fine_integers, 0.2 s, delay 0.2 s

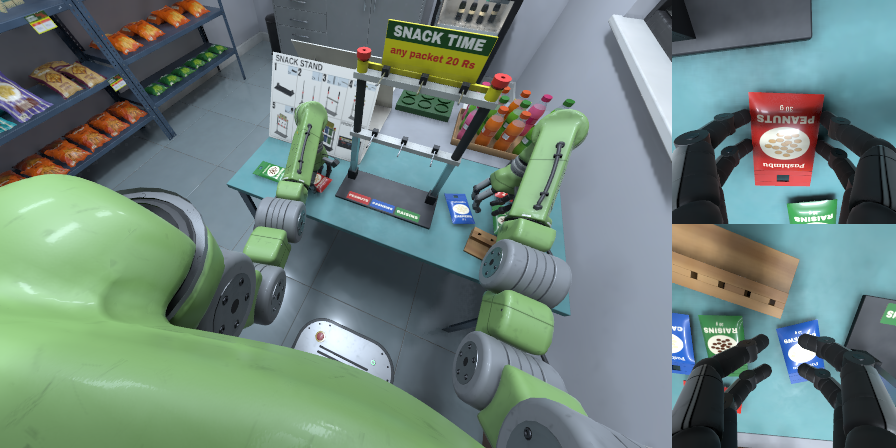R 632 -228 101, 0 1 -100, -18 98 1, 30, tips 19 -23 147, 18 23 146, -18 23 146, -18 -22 147. L 587 319 16, -1 0 -100, -99 14 1, 70, tips 18 44 147, 18 -42 147, -18 -42 147, -18 44 147. Base. Camera 97 27 647, 47 21 -86, 40 -92 0
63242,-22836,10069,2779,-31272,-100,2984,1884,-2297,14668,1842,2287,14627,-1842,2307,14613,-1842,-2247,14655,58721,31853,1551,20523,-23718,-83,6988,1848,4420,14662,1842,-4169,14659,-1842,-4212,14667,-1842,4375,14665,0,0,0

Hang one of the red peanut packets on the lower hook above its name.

63251,-22849,10062,2779,-31272,-95,3005,1886,-2303,14666,1842,2283,14620,-1842,2311,14608,-1842,-2263,14656,57924,31283,4712,20074,-24637,-284,5496,1848,3894,14646,1842,-3259,14650,-1842,-3294,14551,-1842,3432,14635,-8,19,0
